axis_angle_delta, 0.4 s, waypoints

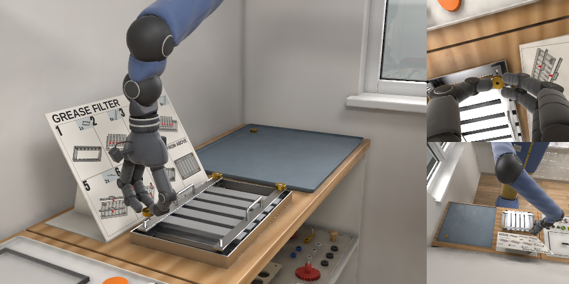R 694 272 68, 0 0 -100, 98 -21 0, 15, tips 0 -21 159, 15 17 161, -15 17 160. Base. Camera 56 973 488, 54 -80 -28, -83 -56 -1

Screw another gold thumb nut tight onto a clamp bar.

position: 0.0 0.6 -0.1; gripper: 0.0; thumb: 0.0 0.6 -0.3; index: 0.0 -0.6 -0.3; middle: 0.0 -0.5 -0.2
base: 0.0 0.0 0.0
